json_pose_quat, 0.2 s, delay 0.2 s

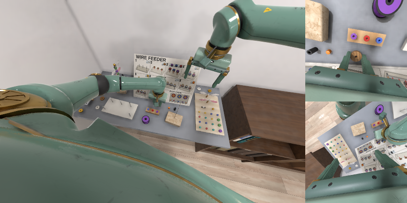R 475 -9 324, 0 0 -100, 0 100 0, 110. L 452 169 28, 0 0 -100, -9 100 0, 33. Base. Head 27 57. Camera 104 31 641, 48 24 -84, 45 -89 0
{"right": {"position": [0.475, -0.009, 0.324], "rotation": [0.001, 0.000, -1.000, 0.000], "gripper": 0.110}, "left": {"position": [0.452, 0.169, 0.028], "rotation": [0.002, -0.047, 0.999, 0.000], "gripper": 0.033}, "base": [0.000, 0.000, 0.000], "head": [0.465, 0.999]}

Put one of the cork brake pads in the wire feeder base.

{"left": {"position": [0.416, 0.225, 0.062], "rotation": [0.000, -0.048, 0.999, 0.000], "gripper": 0.000}}
